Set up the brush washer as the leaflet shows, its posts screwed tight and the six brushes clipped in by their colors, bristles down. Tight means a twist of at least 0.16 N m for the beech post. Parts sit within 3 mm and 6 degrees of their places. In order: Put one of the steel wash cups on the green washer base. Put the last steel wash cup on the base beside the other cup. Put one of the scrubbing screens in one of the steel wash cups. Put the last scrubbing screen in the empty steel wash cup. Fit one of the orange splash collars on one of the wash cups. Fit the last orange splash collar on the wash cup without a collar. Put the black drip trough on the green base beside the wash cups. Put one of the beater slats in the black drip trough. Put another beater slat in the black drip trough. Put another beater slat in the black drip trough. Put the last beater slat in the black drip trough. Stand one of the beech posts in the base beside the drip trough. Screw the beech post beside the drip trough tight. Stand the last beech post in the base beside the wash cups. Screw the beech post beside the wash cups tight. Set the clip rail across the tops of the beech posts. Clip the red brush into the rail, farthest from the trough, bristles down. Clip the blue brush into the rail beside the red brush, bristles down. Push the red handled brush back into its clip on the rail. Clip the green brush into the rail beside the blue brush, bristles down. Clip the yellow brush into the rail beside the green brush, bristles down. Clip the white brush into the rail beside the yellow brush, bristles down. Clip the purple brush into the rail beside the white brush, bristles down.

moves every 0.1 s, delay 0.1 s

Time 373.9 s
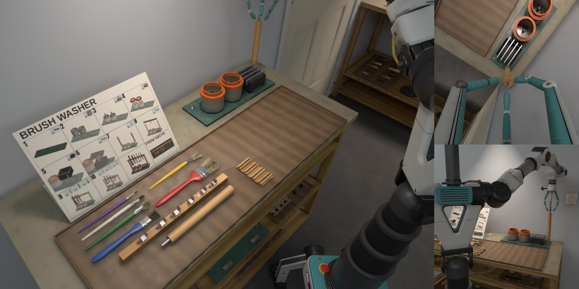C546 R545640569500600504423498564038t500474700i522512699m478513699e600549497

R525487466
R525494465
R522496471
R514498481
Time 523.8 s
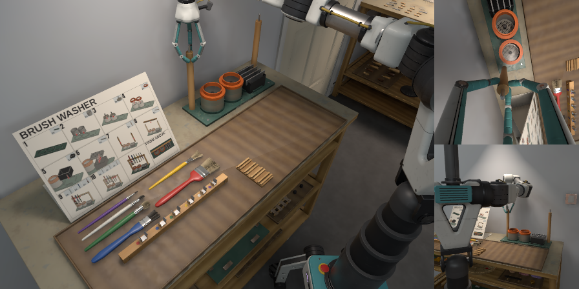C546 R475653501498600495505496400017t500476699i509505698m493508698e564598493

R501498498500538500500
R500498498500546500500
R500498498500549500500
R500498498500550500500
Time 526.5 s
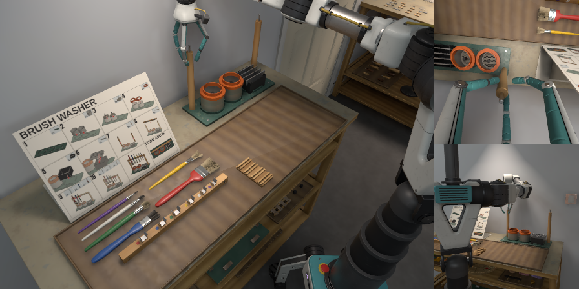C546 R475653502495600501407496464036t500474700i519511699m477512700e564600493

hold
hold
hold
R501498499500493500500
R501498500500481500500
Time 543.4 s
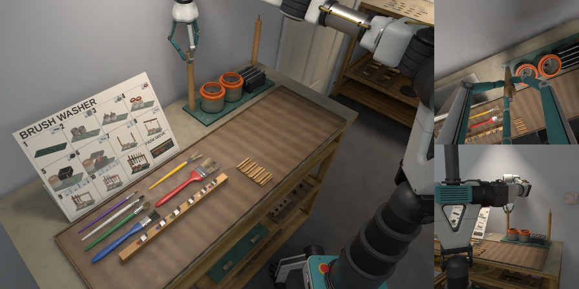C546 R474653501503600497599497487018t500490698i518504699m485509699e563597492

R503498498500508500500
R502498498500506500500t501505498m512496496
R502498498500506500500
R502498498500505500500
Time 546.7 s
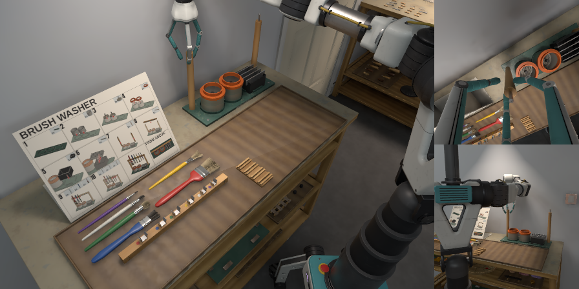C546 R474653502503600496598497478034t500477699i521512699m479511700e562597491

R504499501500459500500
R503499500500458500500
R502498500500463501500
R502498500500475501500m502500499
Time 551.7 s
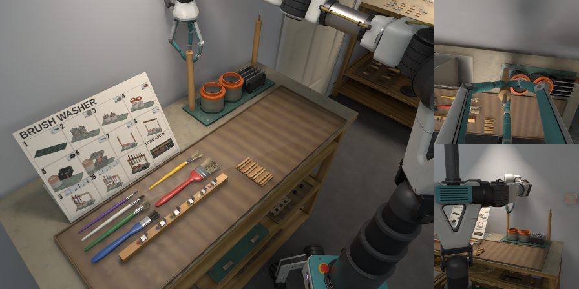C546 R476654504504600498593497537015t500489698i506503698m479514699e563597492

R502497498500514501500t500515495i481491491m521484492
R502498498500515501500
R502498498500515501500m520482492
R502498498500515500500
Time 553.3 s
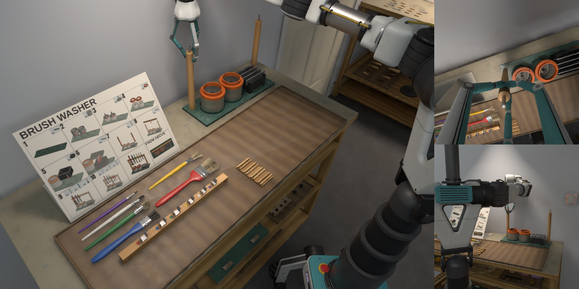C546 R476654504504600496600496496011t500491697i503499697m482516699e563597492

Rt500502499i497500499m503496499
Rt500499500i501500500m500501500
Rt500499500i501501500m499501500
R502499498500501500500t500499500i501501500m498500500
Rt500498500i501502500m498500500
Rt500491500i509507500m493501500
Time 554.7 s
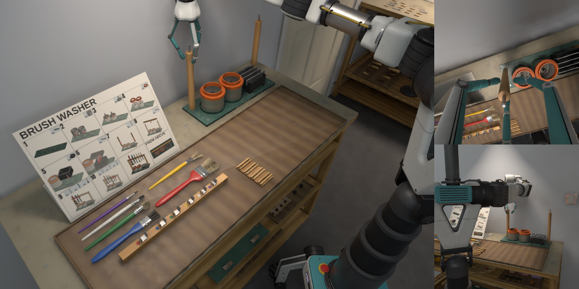C546 R476654504504600496600496496037t500476700i521512700m476514700e563597493

Rm504498500
Rm504497500
hold
Rm504497499
hold
Rm505497499
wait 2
R501498499500497500500m506496498
R500498498500489500500
R500498497500481500500
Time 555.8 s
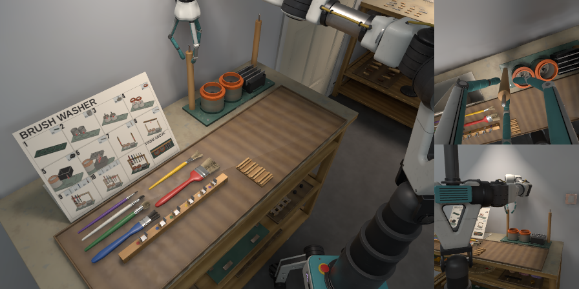C546 R476654504504600496600496497036t500477700i521512700m477513700e563597492

R500499497501475500500m506496498
R501498497501473500500
R501498497500472500500m507497498
R501498497500476501500
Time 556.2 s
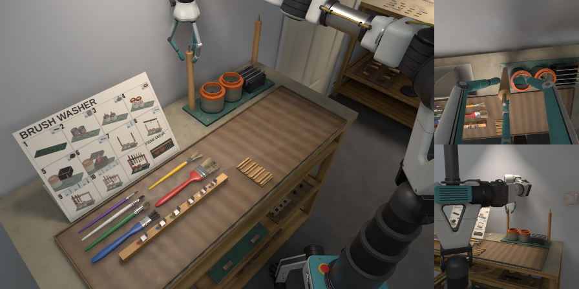C546 R477654504505600498597496523035t500477700i521512700m478511699e563597492

R501498497500483501500
Rm505498499
R501498497500497500500
Rm504499499
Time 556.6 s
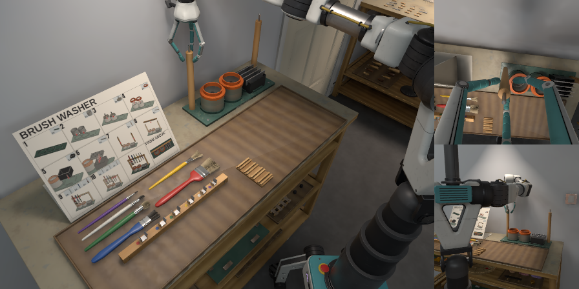C546 R477654503505600499592496540034t500477700i521512700m480511699e563597493

hold
Rm503499500
Rm502499500
hold
Rm501499500
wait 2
Rt500505500i496498500m501499500
Ri495497500m500499500
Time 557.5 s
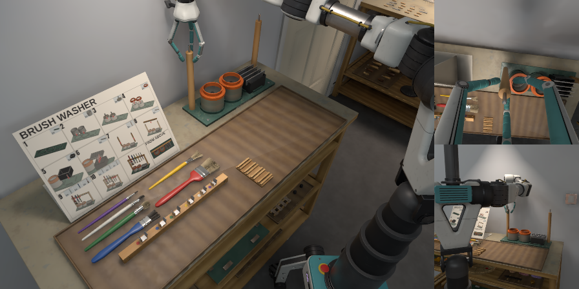C546 R477654503505600498592496540034t500477700i521512700m480512700e563597492

Rt500506500
Rt500506500i495497500
Rt500506500i495497500
Rt500500499
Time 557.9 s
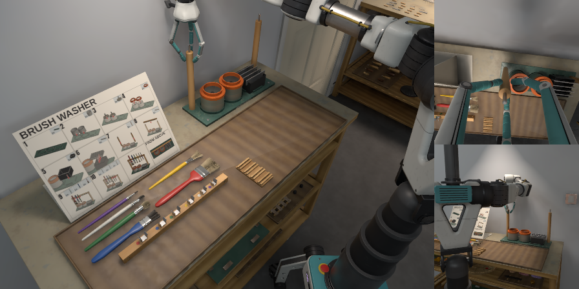C546 R477654503505600498592496540025t500483700i514508700m480512700e563597492

Rt500499499i495497500
Ri495497500
Ri495497500
Rt500504499i495498498m505497499
Rt500514495i484491492m518490494
Rt500523491i473485485m529483488
Rt500524490i471483484m531482486
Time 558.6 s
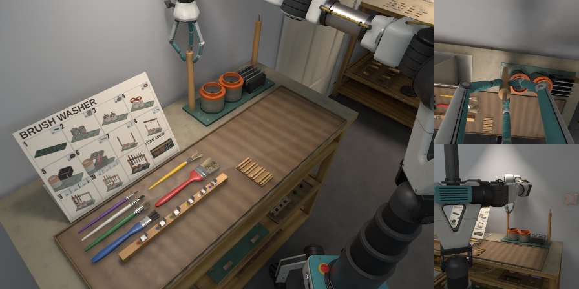C546 R477654503505600498592496540019t500484699i509505699m481511700e563597492

Rt500519493i475486488m527484489
Rt500521492i473485486m530482487
Rt500524490i469483483m534480484
Rt500527489i466481480m537478482
hold
R501497498
hold
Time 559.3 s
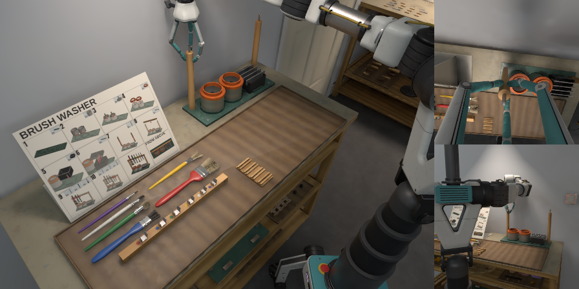C546 R477654504505600498592496540016t500486698i507503698m481512699e563597492

hold
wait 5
R502497497500501500500
R502497498500506500500
R502497498500510500500
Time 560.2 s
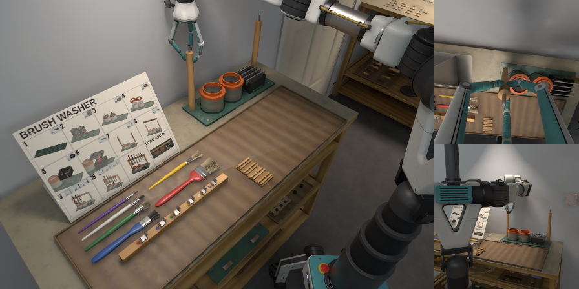C546 R476654504505600498592496540016t500487697i506503698m481512699e563597492

R502497498500513501500
R502497498500514501500
R502497498500514501500
R502498498500514500500i466483481m535475482
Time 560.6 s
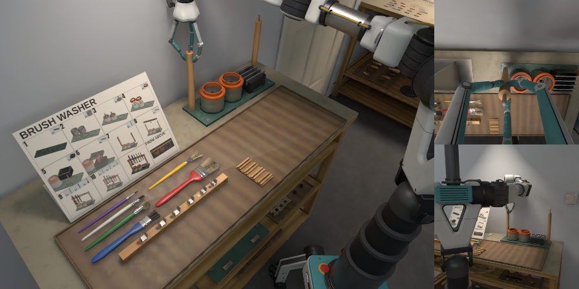C546 R476654504505600497596496528015t500487697i507502698m482513699e563597492

R502498498500515500500
R502497498501515500500i465485481m533472482
R502497498501515500500
R502497498500515500500i465487481m532470482
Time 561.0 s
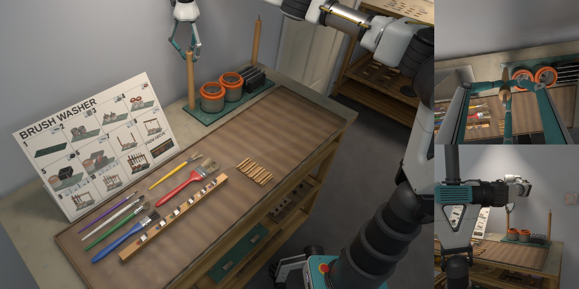C546 R476654504505600497599496512014t500488697i507500698m484515699e563597492

R502497497500515500500
R501497496500514501500t500522491i468490482m533468481
R502497497500514501500i468492483m532467481
R502497498500514501500m531466481
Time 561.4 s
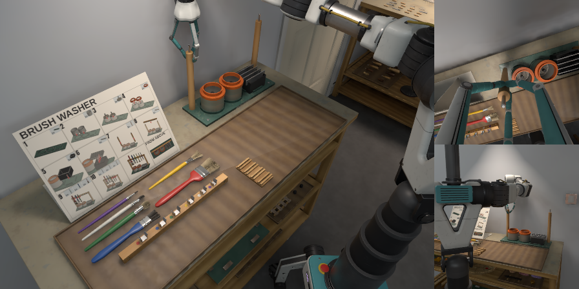C546 R476654504504600496600495496011t500490696i504498697m484516699e563597492

R502497498500515500500i467493483m530464481
R501497497500515500500
R502497497500515500500i467496483m528463482
R501497497500514501500i472485483m532475483
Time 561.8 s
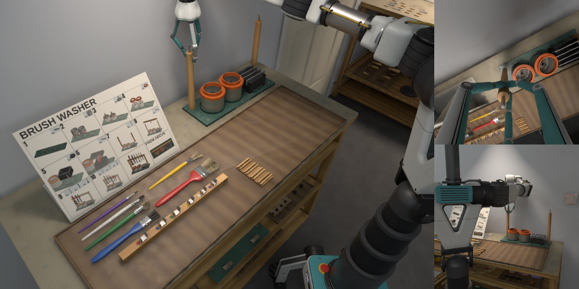C546 R477654505504600496598495480007t500492696i502500697m486515698e564597493

R501497497500514501500
R502497497500514501500t500522491i471483482m527476484
R502499498500497500500t500522491i470483482m517480489
R501499498
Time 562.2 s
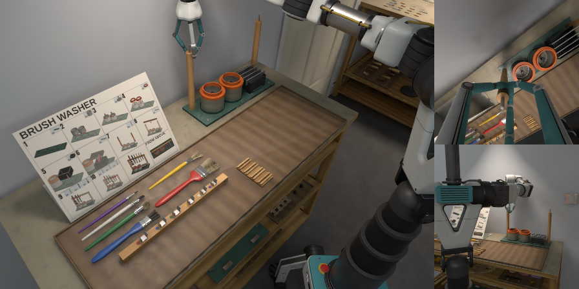C546 R477654505503600495593496465000t500493695i501500696m502509693e565598494

hold
Rt500523491m517480489
hold
Rt500521492i472485484m517484490
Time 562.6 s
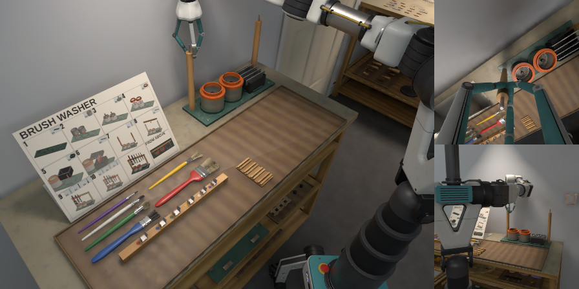C546 R477654505503600495595495470000t500493696i501500696m503509693e564597493

Rt500509497i487493493m505491497
Rt500492502i509506501m488501503
Rt500484503i519512503m480506505
Rt500485503m480505505
Rm482503504
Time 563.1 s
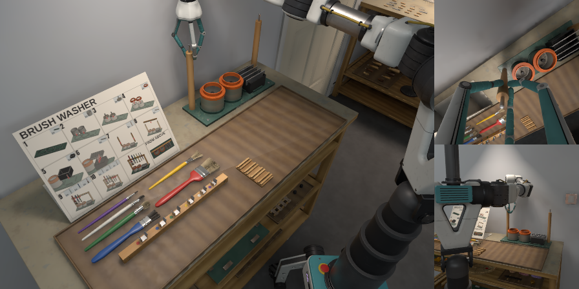C546 R477654505503600495596495471020t500482698i513507698m492515697e564597493

Rm487499503
Rm491495501
Ri501500500m494494500
Rm500495499
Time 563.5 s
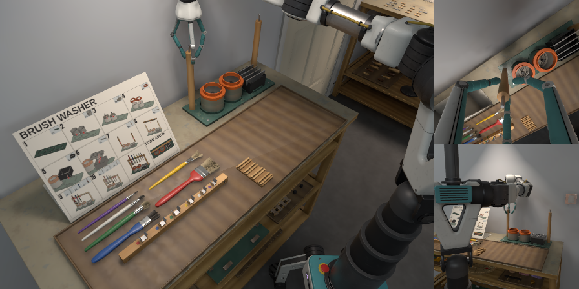C546 R477654505503600495596495471037t500477699i520512699m475514701e564597493

Rm503497499
Rm505497499
Rm506497499
Rm507497499
Rm507496499
Rm508496498
Rm508496498
Rm509496498
hold
Rm509495498
Rm509495497
Rm510494497
R501498500
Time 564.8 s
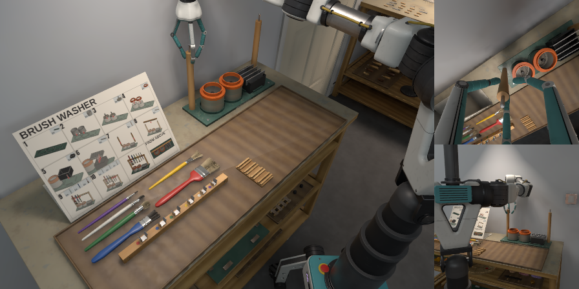C546 R477654504503600495596495471035t500477699i520512699m478513700e564598493

R501497499m510494497
R501497497
R500496495501500501500m510493497
R500496494m510493497
R499496493
R499496494m507493497
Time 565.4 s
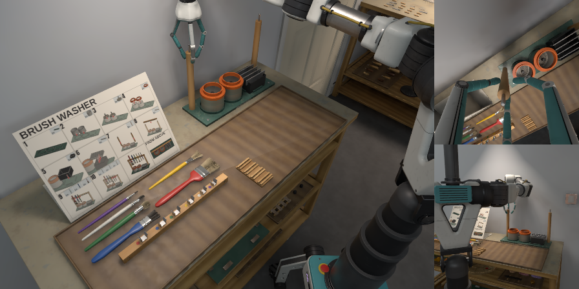C546 R477654503503600496596496471033t500477699i520512699m481513699e564598493

R499496494
R499496496500500501500m503493498
hold
R500497498m501493499
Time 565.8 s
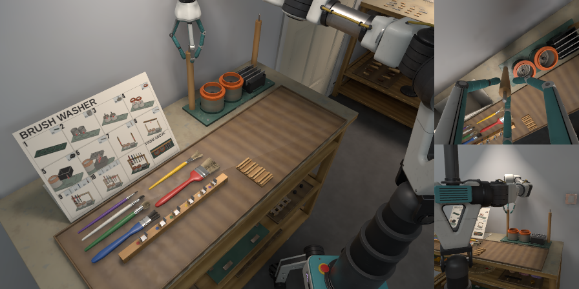C546 R476653502503600496596496471031t500477699i520512699m485512698e564598493

Rm500494499
Rm500494499
Rm500497499
R501498498t500498500i502501500m498499500
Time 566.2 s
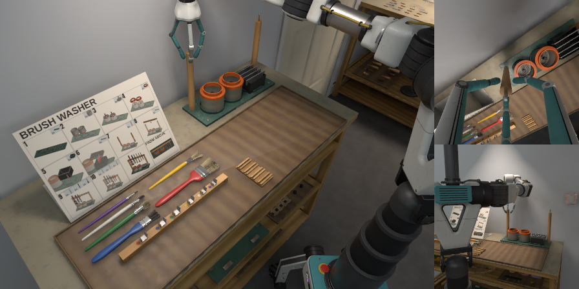C546 R476653502502600496596497471031t500477699i520512699m482508698e564597493

R500498497m498500500
R499499495m498502500
Rm498504501
R500499495m498504501
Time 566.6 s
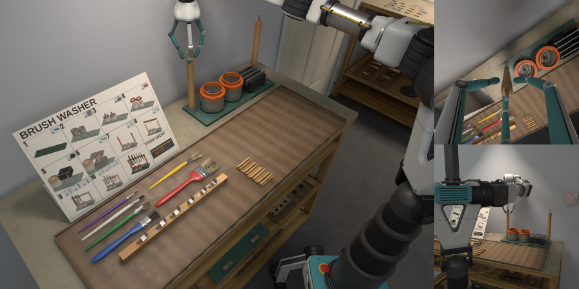C546 R475653501502600496596497471035t500475699i522513699m480509698e564597493

Rm499503501
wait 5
R502499499
hold
hold
R503498499
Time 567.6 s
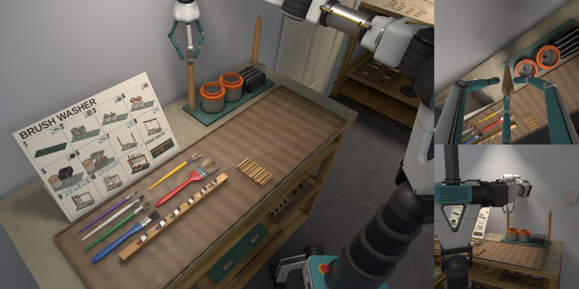C546 R475653501502600496596497471037t500475699i522513699m479512699e564598493

R503498499t500503500i498499500m502499500
Rt500508500i493496500m507496500
Rt500502499i497498499m503498499
R502499499t500511497i485491495m515491495
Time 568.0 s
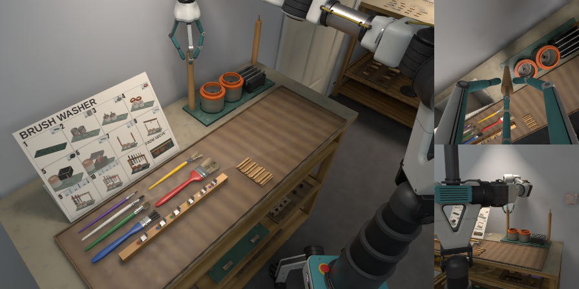C546 R476653501502600496596497471028t500480699i518510699m482510699e564598493

Rt500503500i497499500m503499500
Rt500502501i502502501m497502501
Rt500506498i490494497m510495497
Rt500517493i475485489m525485489
Rt500526488i465479482m535480482
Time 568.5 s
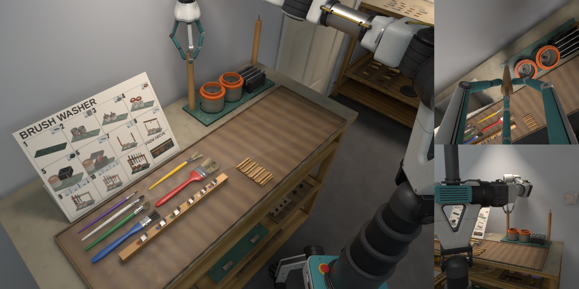C546 R476653501502600496596497471022t500483699i516509699m485509699e564598493

hold
Rt500525490m533481483
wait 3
R502497499501503500500
R502497499501506500500
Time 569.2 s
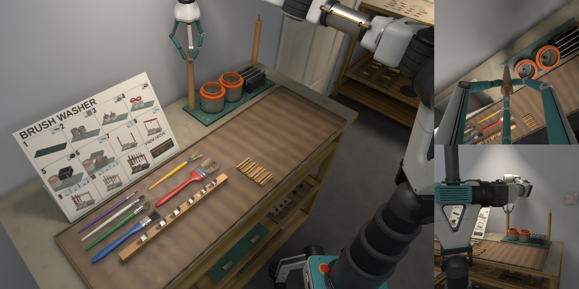C546 R476653501502600496596497471018t500485697i514508698m487508698e564598493

R502497499501508500500
R502497499500509501500
R502497499500510501500
R502498500500510501500
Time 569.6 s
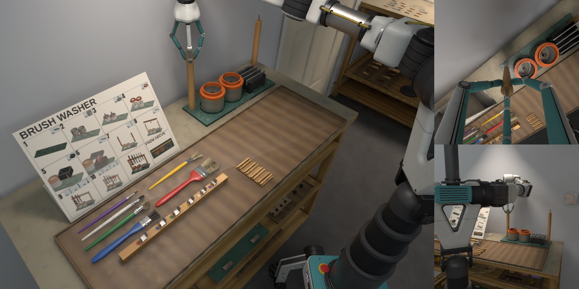C546 R475653501502600496593497463018t500485697i515507698m488509698e564598493

R502498500500510500500t500524491i465482483m531478483
R502498500500510500500
R502498500500510500500i463484483m530477483
R502497500500510500500
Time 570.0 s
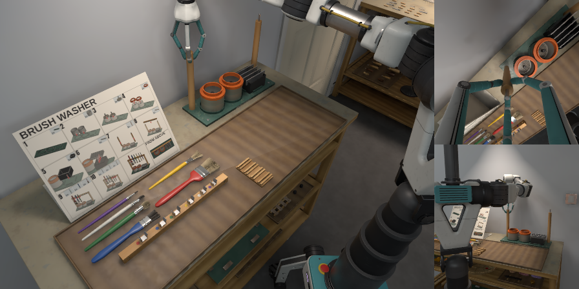C546 R475653501501600496588497453019t500485697i516506698m489509698e564598493

R502497500500508500500i462486482m528476483
R502498500501506500500
R502498500501505501500i461487482m527474483
R503497500501504501500
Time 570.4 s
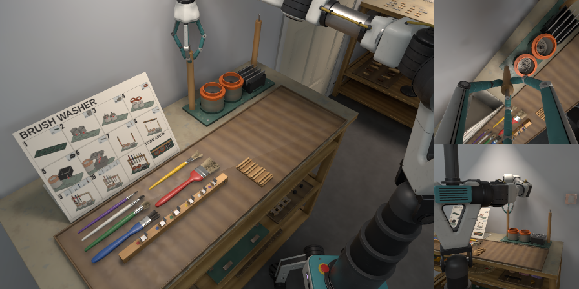C546 R475653501501600496585497447019t500485697i517505698m490510698e564598493

R502498499500500500500t500523491i460489482m526473484
hold
Ri460490482m525472484
hold
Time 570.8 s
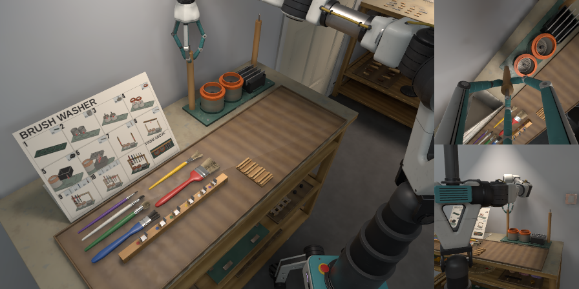C546 R475653501501600496585497447019t500484697i517506698m490510698e564598493

hold
Rt501522492i461488483m526474484
Rt500511497i481495494m512487494
Rt500499500i500500501m500500501
Ri501501500m499500500
Rt500499500i501501500m499500500
Rt500499499i501501499m499500499
Rt500497500i502502500m498501500
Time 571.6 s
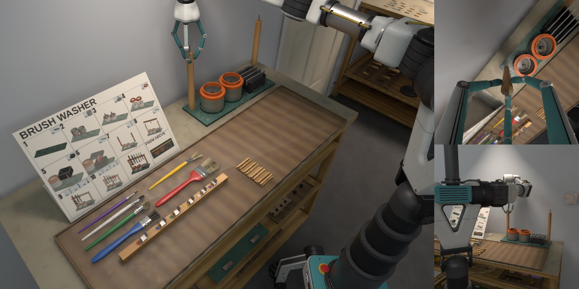C546 R475653501501600496584497447024t500482698i519506699m487511698e564598493

Rt500491501i505505500m490503500
Rt500491502i505506501m488503501
Rm491502501
Ri502503501
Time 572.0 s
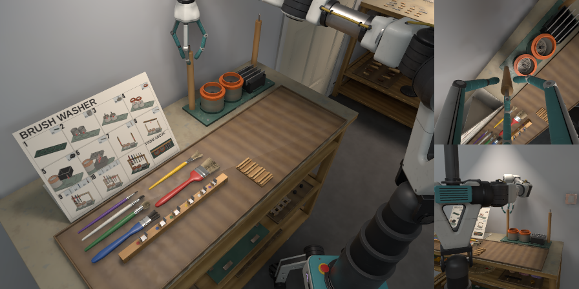C546 R475653501501600496584497446041t500473699i524512699m477514699e564598493

hold
hold
R502489498
R503478497
R504461497
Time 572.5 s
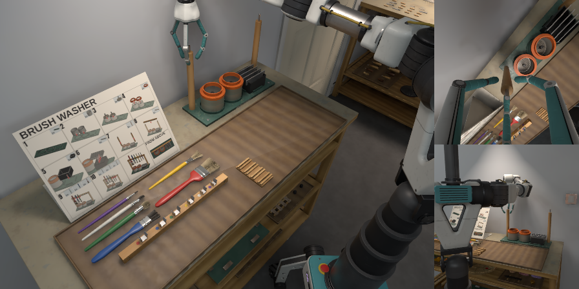C546 R475652501501600496584497446043t500472699i525514700m475515699e564598493

R506451494
R508452483
R511460469
R515474453
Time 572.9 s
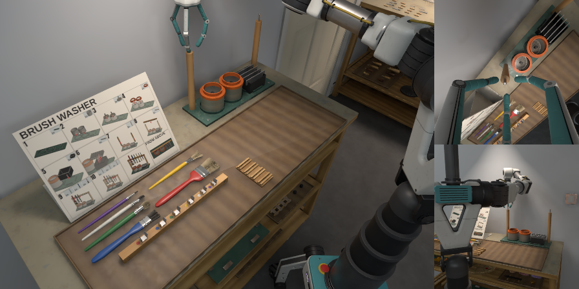C546 R476639499501600496584497446043t500472699i525514700m475514699e563592492

R517486442
R515498436500501500500e506503505
R510507435500502500500
R504512434499504500500e494501495
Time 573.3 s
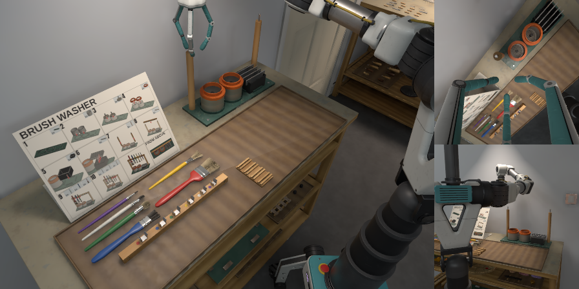C546 R481635481500600497584498446043t500472699i525514700m475514699e566592494

R501516433499505500500
R499518432499505499500
R499519432499505500500
R498518431499505500500
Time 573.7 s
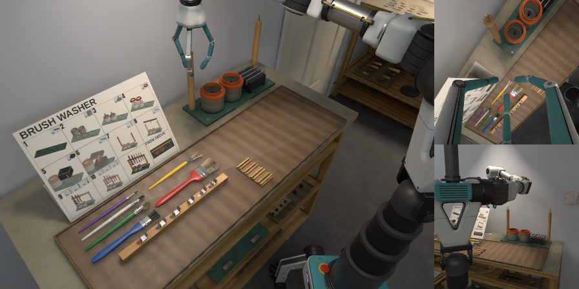C546 R481640461500600496581498442043t500472699i525514700m475514699e563593492

R497517430499505500500
R496517430499505500500
R495518429499506500500e475507473
R495518431499506500500
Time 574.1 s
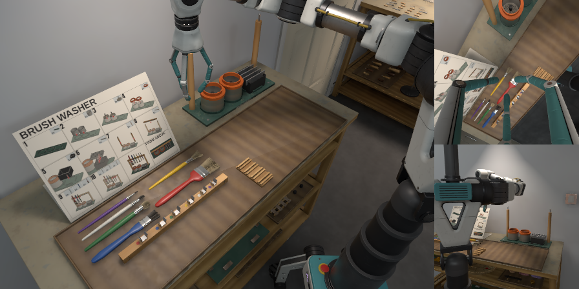C546 R480646439500600496578497437043t500472699i525514700m475514699e556596485

R496519432500506500500
R497518434500505500500
R498519435500505501500
R496523437499504501500
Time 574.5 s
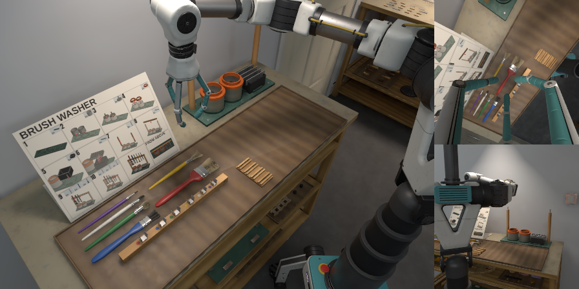C546 R478652417500600496574497432043t500472699i525514700m475514699e548598474

R493527438
R490532440
R489535441
R489535445
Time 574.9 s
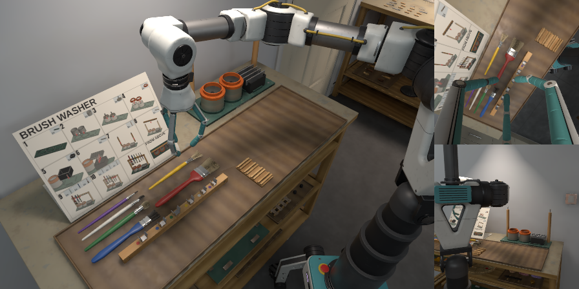C546 R476661398500600495572497430043t500472699i525514700m475514699e541602462

R489532449
R492527457
R495520465
R498512478
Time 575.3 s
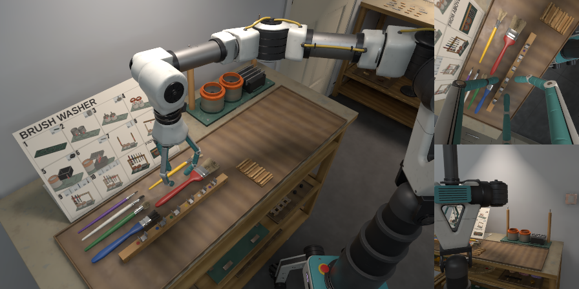C546 R472672382500600495572497430043t500472699i525514700m475514699e536606448

hold
hold
hold
R501499499
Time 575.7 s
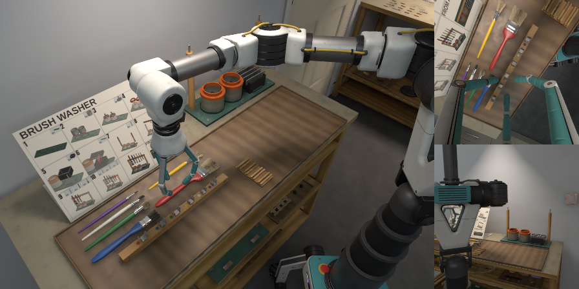C546 R472674378499600495572497430043t500472699i525514700m475514699e535608444

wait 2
R502499498 B500501499
B501501498
R503499497 B501502497
R503499496 B502503496
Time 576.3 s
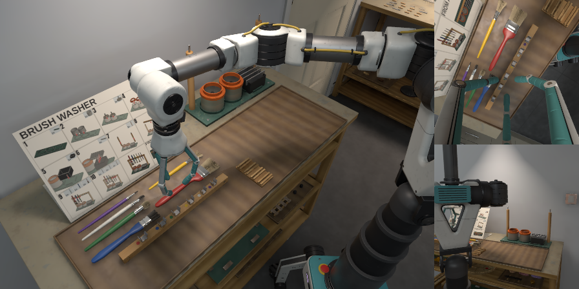C546 R472674378499600495572497430043t500472699i525514700m475514699e535608444

R503499496500499500500 B502504495
R504498495 B503504494
R504499495501498500500 B503504494
R505498495501498500500 B504505493
